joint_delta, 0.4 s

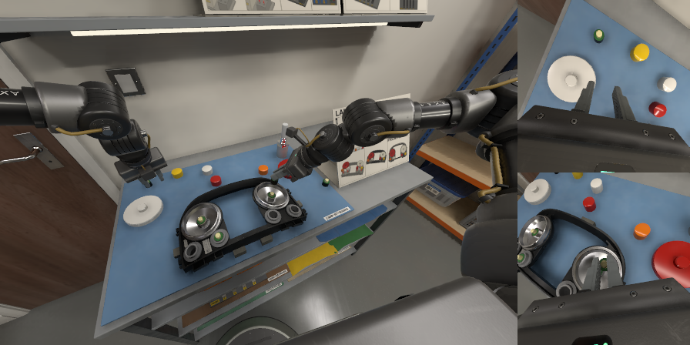R joints 114 51 -116 127 -37 -8 -67, 517 -179 125, 40 52 -75, 78 -62 -2, 13. L joints 119 21 -122 100 -66 4 11, 603 216 112, 30 10 -95, 42 -91 4, 34. Torso joints 668. Base. Head -14 43. Camera 130 -21 519, 71 -18 -68, -25 -97 0

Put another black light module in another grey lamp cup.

R482542523558530657296487 L441497457275533533302500 B500500500 E500499
